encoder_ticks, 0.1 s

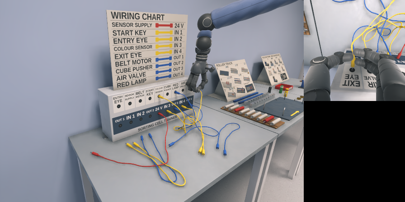R joints 87 70 -106 96 -68 -6 40, 699 -605 177, 8 -2 -100, 25 97 0, 0, tips 0 -14 158, 15 5 160, -15 11 160. Torso joints 846. Base. Camera 294 329 493, 58 -74 -36, -79 -61 -1
3040,2842,837,3141,1278,1976,2507,0,0,-14,158,15,5,160,-15,11,160,846,0,0,2048

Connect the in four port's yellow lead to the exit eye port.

3038,2837,837,3132,1281,1978,2500,0,0,-11,157,15,3,158,-15,8,158,846,0,0,2048
